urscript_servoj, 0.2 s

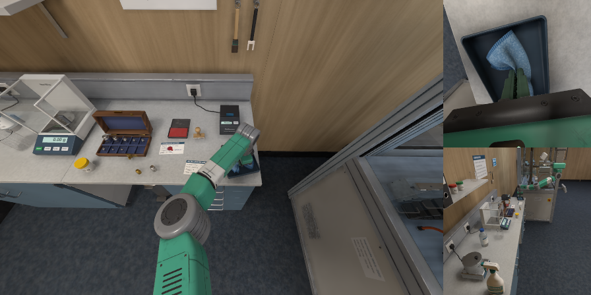R joints -22 63 80 61 -62 -85 39, 601 -97 19, 0 0 -100, 97 23 0, 3. Torso joints 253. Base. Camera 270 -1 673, 54 0 -84, -1 -100 0
servoj([-0.3860, 1.1012, 1.4037, 1.0662, -1.0761, -1.4823, 0.6808])
rq_move(248)
set_torso([0.253])
set_base([0.000, 0.000, 0.0000])

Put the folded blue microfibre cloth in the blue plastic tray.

servoj([-0.3926, 1.0909, 1.4055, 1.0694, -1.0749, -1.4727, 0.6835])
rq_move(181)
